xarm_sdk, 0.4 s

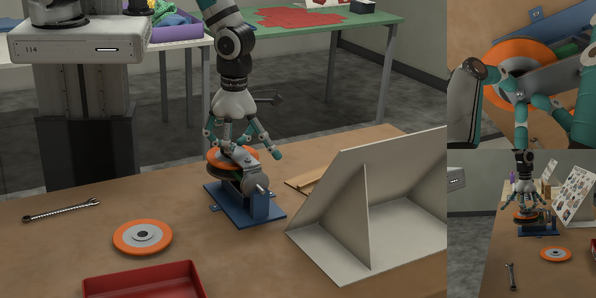R 334 438 115, 0 0 -100, 60 -80 0, 24, tips 0 -20 133, 112 -36 130, 12 16 133, -12 16 132, -108 -35 134. Camera 1439 381 664, -89 3 -45, 3 100 1
arm.set_servo_cartesian([334.5, 437.7, 115.4, 180.0, 0.2, 36.7])
arm.set_gripper_position(131)
arm.move_thumb(0.0, -20.4, 132.6)
arm.move_index(111.7, -36.4, 130.2)
arm.move_middle(12.1, 16.2, 132.8)
arm.move_ring(-12.1, 15.8, 132.4)
arm.move_little(-108.1, -35.0, 133.5)

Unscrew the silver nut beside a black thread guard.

arm.set_servo_cartesian([334.6, 437.8, 115.5, 180.0, 0.2, 36.9])
arm.set_gripper_position(46)
arm.move_thumb(0.0, -11.6, 133.1)
arm.move_index(112.9, -36.5, 129.1)
arm.move_middle(7.2, 9.5, 132.9)
arm.move_ring(-7.1, 8.9, 133.2)
arm.move_little(-112.9, -37.0, 128.6)
